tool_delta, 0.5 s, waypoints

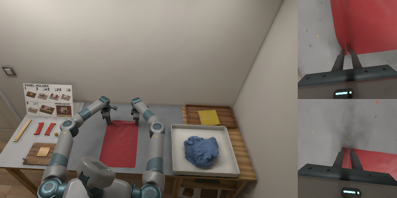R -83 1336 1050, -1 100 0, -2 0 -100, 26. L -327 1336 1056, 1 100 -1, -1 -1 -100, 26. Base. Camera 1349, 1 70 71, 100 -2 0

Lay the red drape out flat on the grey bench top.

R500500505499500500482 L499500504500500500482
